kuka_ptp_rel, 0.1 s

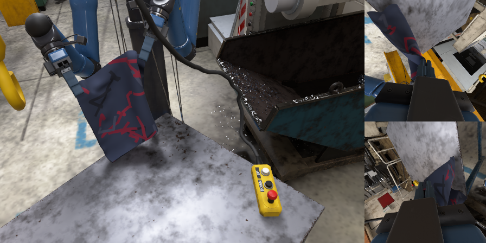R joints 20 20 131 34 -113 74, 542 -265 1143, 62 32 -72, -69 -22 -69, 7. L joints -29 22 138 10 -112 121, 479 -50 1188, 55 -50 -67, 79 7 61, 4. Torso joints 708. Camera 1293 -76 1623, -73 12 -67, 22 97 -6

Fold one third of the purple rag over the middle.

R: PTP_REL {A1 -0.76, A2 -0.91, A3 0.41, A4 -3.21, A5 0.09, A6 -3.49}
R: GRIP(0.5)
L: PTP_REL {A1 -1.69, A2 -2.35, A3 0.53, A4 -1.88, A5 0.28, A6 3.23}
L: GRIP(1.5)
